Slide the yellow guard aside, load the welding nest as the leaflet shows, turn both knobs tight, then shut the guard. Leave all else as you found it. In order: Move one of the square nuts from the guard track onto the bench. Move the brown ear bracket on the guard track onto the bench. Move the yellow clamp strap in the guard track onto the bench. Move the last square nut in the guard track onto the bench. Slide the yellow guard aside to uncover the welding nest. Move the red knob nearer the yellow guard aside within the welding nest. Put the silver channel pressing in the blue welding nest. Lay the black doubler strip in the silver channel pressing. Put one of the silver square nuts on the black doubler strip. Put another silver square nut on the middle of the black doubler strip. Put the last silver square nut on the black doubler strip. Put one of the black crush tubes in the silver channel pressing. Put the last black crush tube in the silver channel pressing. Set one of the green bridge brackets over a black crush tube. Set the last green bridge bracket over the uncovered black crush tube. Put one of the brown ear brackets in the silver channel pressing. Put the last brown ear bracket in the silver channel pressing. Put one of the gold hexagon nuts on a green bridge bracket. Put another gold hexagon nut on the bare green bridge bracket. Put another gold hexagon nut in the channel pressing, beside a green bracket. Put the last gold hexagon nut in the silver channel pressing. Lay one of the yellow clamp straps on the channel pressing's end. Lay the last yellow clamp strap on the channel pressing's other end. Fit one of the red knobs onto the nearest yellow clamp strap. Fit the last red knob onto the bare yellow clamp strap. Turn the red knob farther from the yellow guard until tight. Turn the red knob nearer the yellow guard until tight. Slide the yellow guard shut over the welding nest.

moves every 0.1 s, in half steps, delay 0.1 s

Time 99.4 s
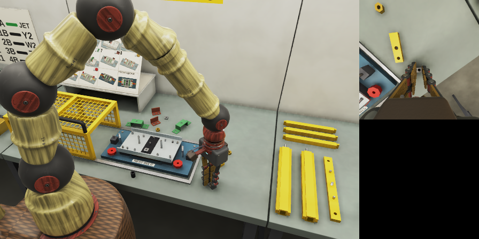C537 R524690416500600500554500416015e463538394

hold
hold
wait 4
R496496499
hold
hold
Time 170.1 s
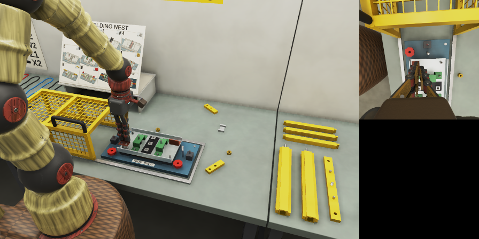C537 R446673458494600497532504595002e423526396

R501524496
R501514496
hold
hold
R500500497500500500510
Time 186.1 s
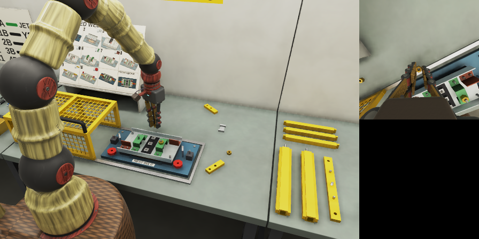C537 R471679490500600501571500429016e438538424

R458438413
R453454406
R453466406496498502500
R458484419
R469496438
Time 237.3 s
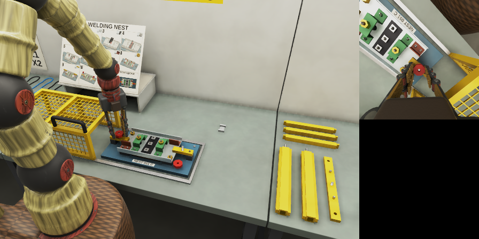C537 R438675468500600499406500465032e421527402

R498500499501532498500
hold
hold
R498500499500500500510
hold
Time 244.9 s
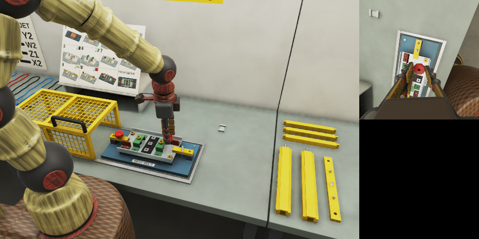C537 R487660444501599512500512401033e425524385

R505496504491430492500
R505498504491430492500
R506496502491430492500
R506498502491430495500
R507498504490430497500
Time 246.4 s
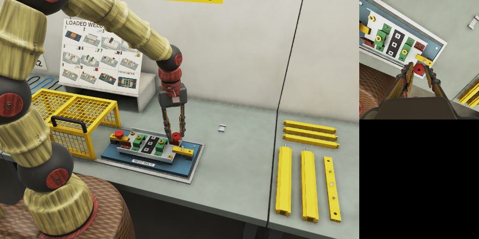C537 R495660447505599489594499534033e434526397

R513498500489430507500
R513500500489432507500
R513504500488436508500
R512512502489444507500
R509528502492460506500
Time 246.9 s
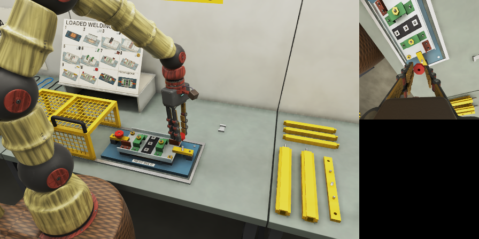C537 R498661448506598483563509577033e438527401

R504540498496476505500
R501530498499488502500
hold
hold
hold
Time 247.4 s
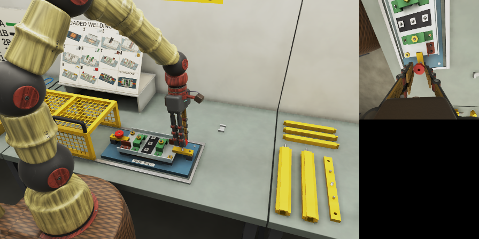C537 R500668448507598481545514588033e441530405

hold
R497506500
R495514503
R496518502
R497516500
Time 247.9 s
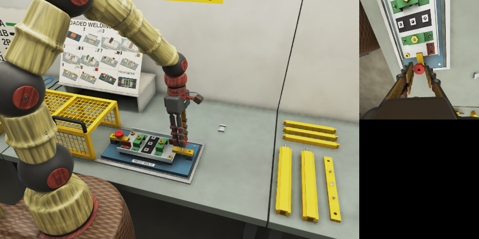C537 R499670449506598481545515588033e442531406

R498518499
R497520497
R498512499
hold
R496500499
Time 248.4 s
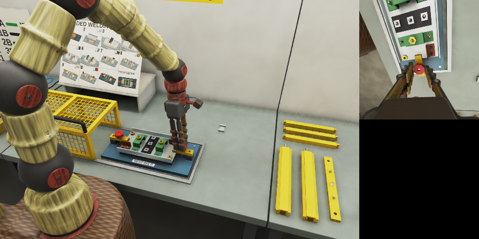C537 R499674449507598481545514588033e444532408

hold
hold
R496500499502500501510
R496500499502500501509
hold
R496500499500500500500
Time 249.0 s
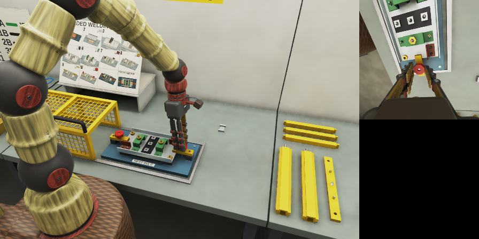C537 R499674449507598481545514588033e444532408

hold
hold
hold
hold
R500492497503488503500
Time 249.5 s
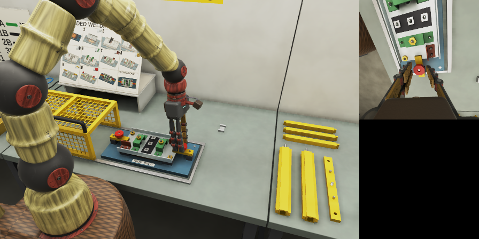C537 R499674449507598481545514588042e444532408

R500486497506468508500
R501484496508452512500
R499490494511444512500
R500498497512444510500
R500504497512444510500
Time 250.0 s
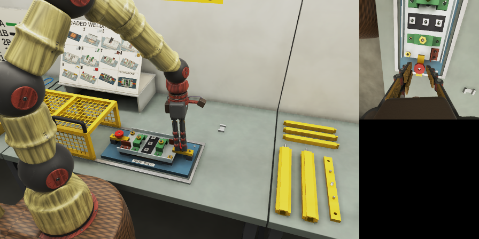C537 R499672448504600491507509599042e443530403

R500506497511444509500
R501508496512444507500
R501506496510456503460
R498502496506476502460
R497498497503492500460
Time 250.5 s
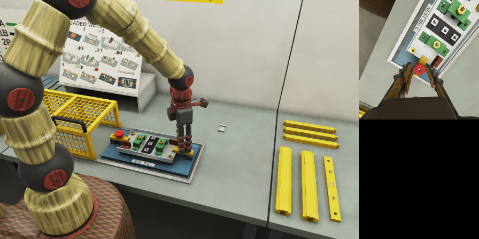C537 R500675448500600500469500595042e444530401

hold
R498496499500502500461
hold
hold
hold
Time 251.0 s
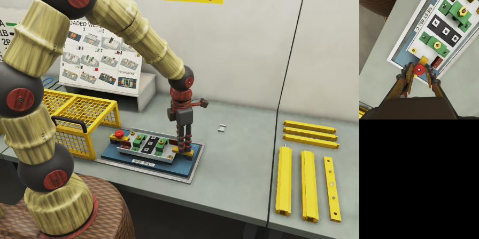C537 R500675448500600500468500595033e444530401

hold
hold
R498496499500524500500
R498496499500568500500
R498496499500602500500
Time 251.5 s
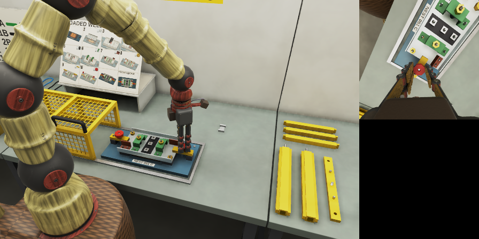C537 R500675448500600500479500598032e444530401

R498496499500616500500
R498496499500618500500
R498496499500618500500
R497496497502616501500
R497496497502616501500
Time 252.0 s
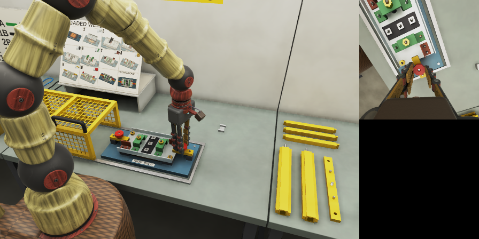C537 R500675448500600500578500563032e444530401

R497496497502618501500
R497496497500618500500
R497496497500618500500
R497496497503618500500
R497496497501618498500
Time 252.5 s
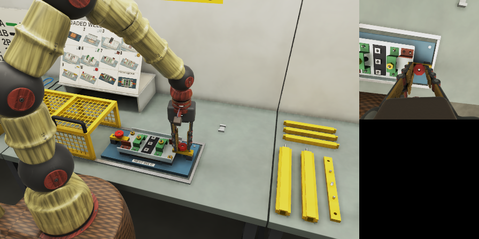C537 R500675448500600500594500466032e444530401

R497496497500618500500
R497496497500616500500
R497496497500616500500
R497496497502618501500
R497496497502618501500
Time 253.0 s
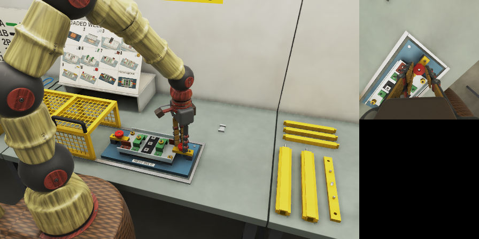C537 R500675448500600500530500405032e444530401

R497496497500618500500
R497496497500618500500
R497496497503618500500
R497496497503618500500
R497496497502618501500
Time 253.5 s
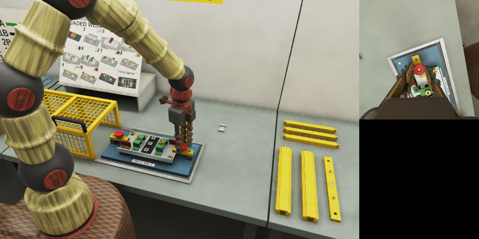C537 R500675448500600500426500432032e444530401

R497496497503618500500
R497496497501616498500
R497498497500616500500
R497496497500592500500
R497496497500550500500
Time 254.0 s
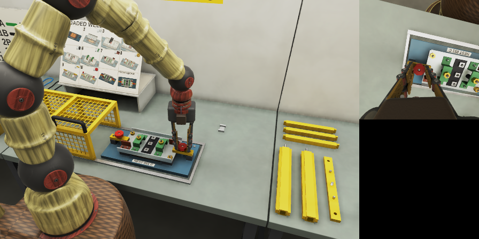C537 R500675448500600500401500517032e444530401

hold
hold
hold
R498496499500500500510
hold
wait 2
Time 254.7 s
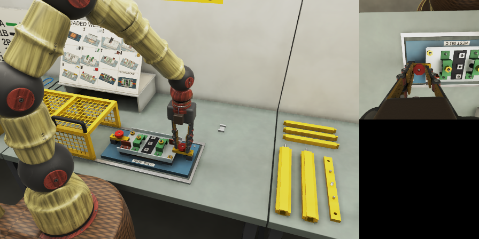C537 R500675448500600500404500529033e444530401

hold
hold
R497494500501476498500
R496486499501434498500
R497482497500402500500
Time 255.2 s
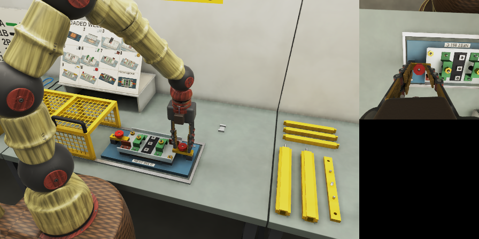C537 R500674448500600500401500510042e444530401

R497488497498390499500
R498494499498388499500
R498498499500388500500
R500496500500388500500
R498496499500388500500
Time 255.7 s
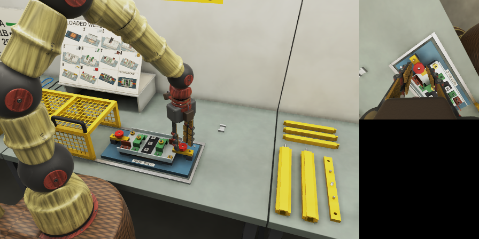C537 R500673448500600500435500424042e443529400

R498496499500388500500
R497496497500388500500
R498498499498388499500
R498498499498388499500
R498496499500388500500
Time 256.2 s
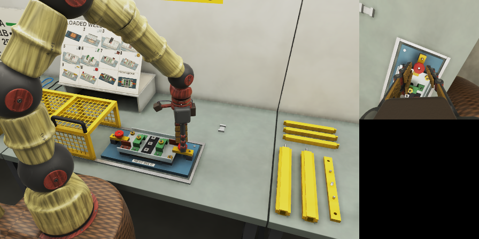C537 R500673448500600500518500402042e443529400

R498496499500388500500
R498496499500388500500
R497498497500388500500
R498496499501388498500
R498496499501388498500
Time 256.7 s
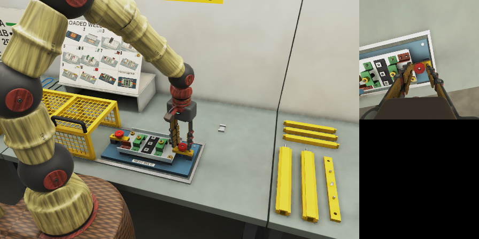C537 R500673448499600500592501460042e443529400

R498496499498388499500
R497496497498388499500
R498498499500388500500
R498502499500388500500
R498506499501388498500
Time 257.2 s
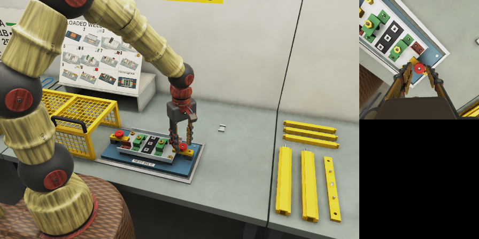C537 R500673448499600500584500554042e443529400

R498508499501388498500
R497504497500410500460
R498500499498452499460
R498498499500486500460
hold
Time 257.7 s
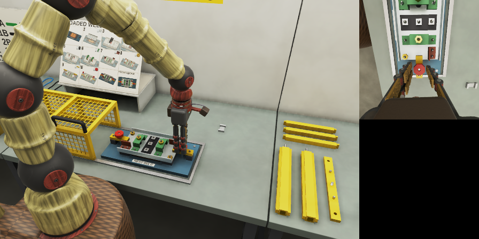C537 R500675448500600500529500596037e444530401

R497498497500500500463
hold
hold
hold
hold
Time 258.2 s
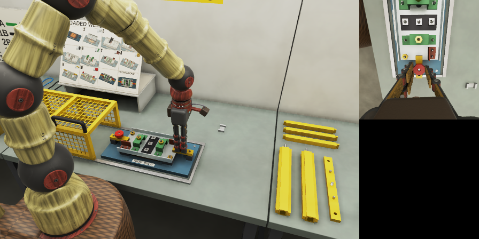C537 R500675448500600500529500596032e444530401

hold
R498498499500526500500
R498498499500570500500
R498498499500606500500
R498498499500618500500
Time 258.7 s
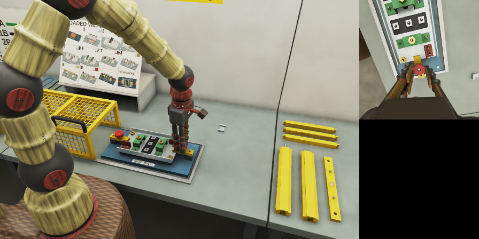C537 R500675448500600500556500583032e444530401

R497498497500620500500
R497498497500620500500
R497498497500620500500
R497498497502620501500
R497498497502620501500
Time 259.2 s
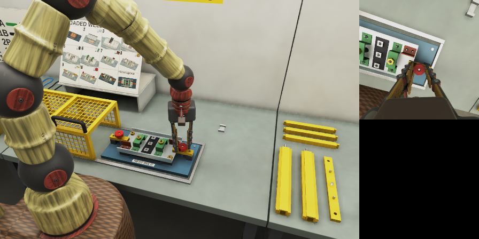C537 R500675448500600500598500482032e444530401

R497498497500620500500
R497498497500620500500
R497498497502620501500
R497498497502620501500
R497498497500620500500
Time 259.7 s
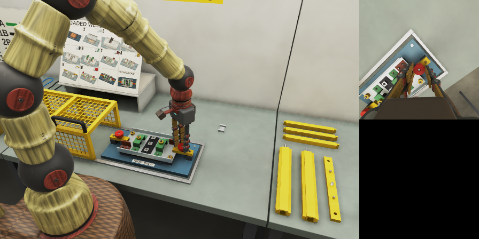C537 R500675448500600500543500410032e444530401

R497498497502620501500
R497498497502620501500
R497498497500620500500
R497498497501620498500
R497498497503620500500
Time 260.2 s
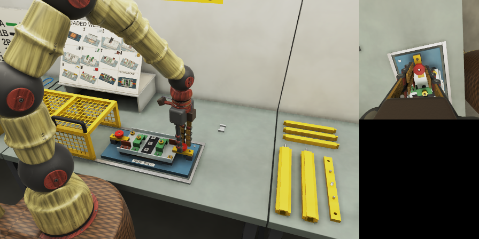C537 R500675448500600500444500417032e444530401

R497498497502622501500
R497498497501620498500
R496498499501620498500
R497498497500620500500
R497498497500620500500
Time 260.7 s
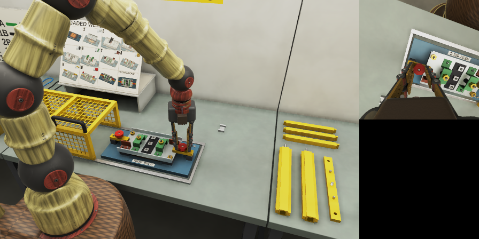C537 R500675448500600500402500518032e444530401

R498498499500596500500
R498498499500550500500
hold
R498498499501502498500
hold
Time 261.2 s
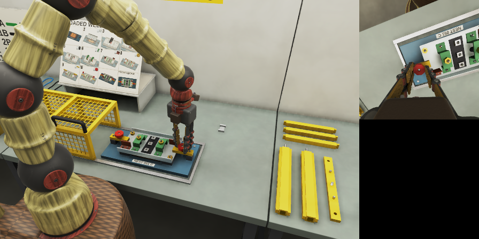C537 R500675448500600500418500558032e444530401

hold
R498498499500500500510
hold
hold
hold
hold
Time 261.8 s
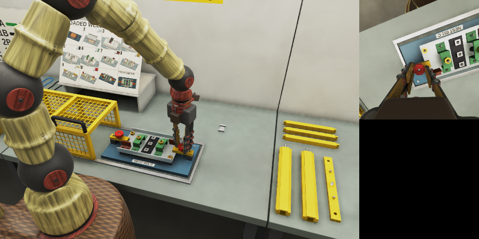C537 R500675448500600500419500558032e444530401

hold
R498494499500492500500
R497488497500452500500
R498482499501410498500
R498484499501384498500
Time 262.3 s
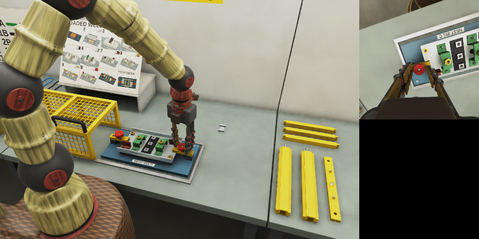C537 R500674448500600500408500540042e443530401

R498490499500380500500
R498496499498378499500
R498498499500380500500
R497498497500380500500
R497496497500380500500
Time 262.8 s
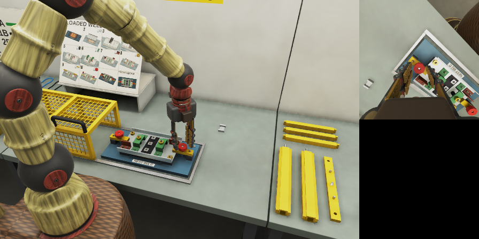C537 R500673448500600500414500449042e443529400

R498496499498378499500
R498496499498378499500
R498496499500378500500
R498496499500380500500
R498496499500380500500
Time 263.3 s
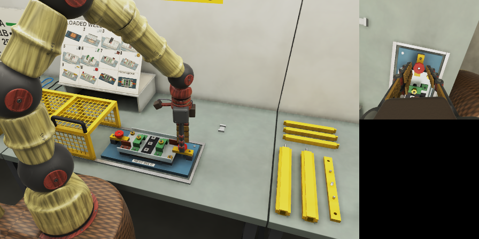C537 R500673448500600500513500401042e443529400

R498498499500380500500
R498498499500380500500
R498496499500378497500
R498496499500378497500
R497496497500380500500
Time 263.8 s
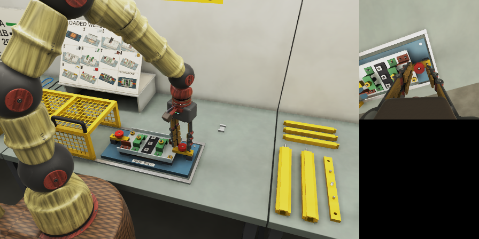C537 R500673448500600500588500453042e443529400

R497498497500380500500
R498496499500380500500
R498496499498378499500
R498496499498378499500
R497500500501380498500
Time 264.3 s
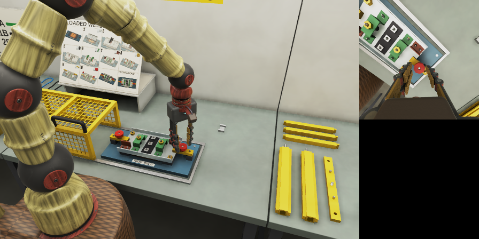C537 R500673448500600500585500553042e443529400

R497504500500380500500
R498506499500380500500
R498508499500386500460
R498504499501426498460
R497500497501470498460
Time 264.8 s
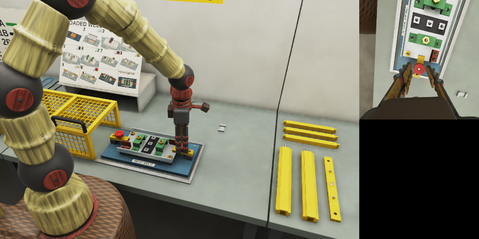C537 R500674448500600500497500600042e444530401

hold
R497496497500500500463
hold
hold
hold
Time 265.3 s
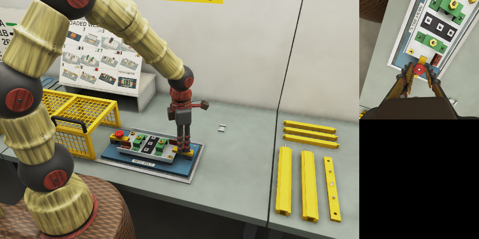C537 R500675448500600500483500599033e444530401

R498496499500508500500
R498496499500546500500
R498496499500590500500
R498496499500616500500
R498496499502620501500
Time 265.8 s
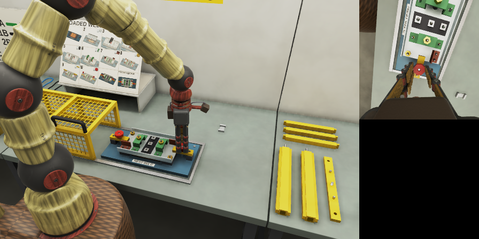C537 R500675448500600500513500599032e444530401

R498496499502622501500
R498496499502622501500
R497496497502622501500
R497496497502620501500
R497496497502620501500
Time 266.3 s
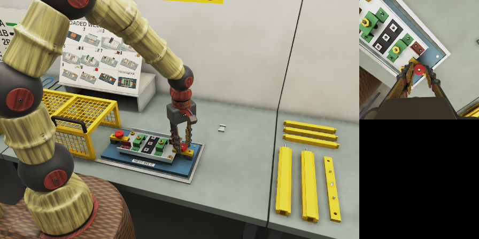C537 R500675448500600500596500527032e444530401

R497496497502622501500
R497496497502622501500
R497496497502622501500
R497496497502620501500
R497496497502620501500
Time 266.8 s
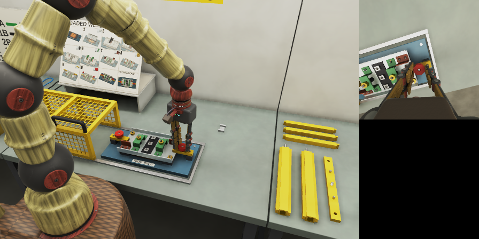C537 R500675448500600500578500437032e444530401

R497496497503622500500
R497496497503622500500
R497496497502622501500
R497496497502620501500
R497496497502620501500
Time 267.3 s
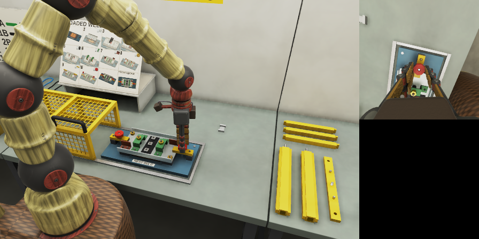C537 R500675448500600500473500404032e444530401

R497498497502620501500
R497498497503622500500
R497498497501622498500
R496498499501622498500
R496498499501622498500
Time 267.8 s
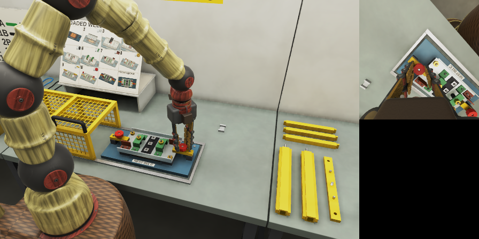C537 R500675448500600500406500466032e444530401

R497498497501620498500
R498498499501612498500
R498498499501574498500
R498496499501532498500
hold
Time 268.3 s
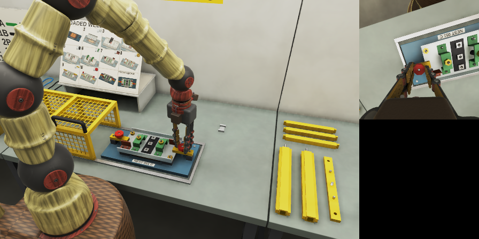C537 R500675448500600500417500556032e444530401

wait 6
R497494497501500498510
hold
hold
hold
hold
